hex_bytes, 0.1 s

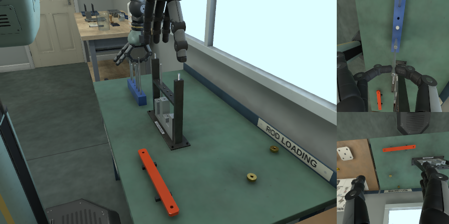R -3 129 515, 0 100 0, -36 0 93, 126, tips 0 -75 145, 23 74 147, 0 74 147, -23 74 147. L -140 358 1089, -7 100 -2, 93 7 35, 3, tips 0 13 129, 23 -102 130, 0 -8 130, -23 -100 132. Base. Camera 570, 0 49 87, 100 1 0

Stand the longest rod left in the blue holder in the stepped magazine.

800800800800800800000800800800800800800800800800800800800800800800800800800FFF8007E77EB80080C80C8008287D780082781A800800800
